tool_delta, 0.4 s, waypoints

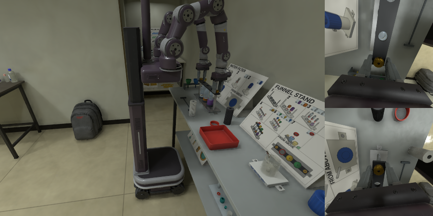R 363 376 979, 0 100 0, -91 0 -41, 38. L 320 377 1256, 0 100 0, -99 0 -13, 38. Base. Camera 533, 0 46 89, 100 0 0

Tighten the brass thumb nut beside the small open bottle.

R500499501500501401500 L499500500500500401500 B499499500
